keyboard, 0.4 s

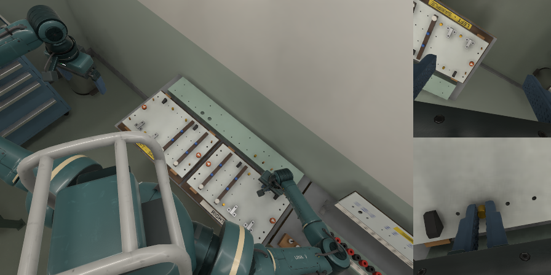R 367 1043 207, 0 100 0, -75 0 66, 11. L -319 603 430, 0 100 0, -92 0 39, 110. Base. Camera 1047, 8 91 40, 100 -9 0

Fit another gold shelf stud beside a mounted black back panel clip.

R> r3 z15
